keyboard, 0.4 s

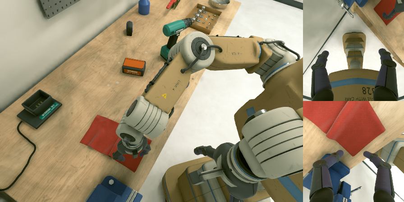R -12 650 207, 0 100 0, 96 1 28, 51, tips 0 -34 146, 0 34 146. L 173 432 83, 0 100 0, -27 0 96, 126, tips 0 75 146, 0 -74 147. Camera 709, 7 82 56, 100 -9 0

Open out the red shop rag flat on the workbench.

R> f15 w2
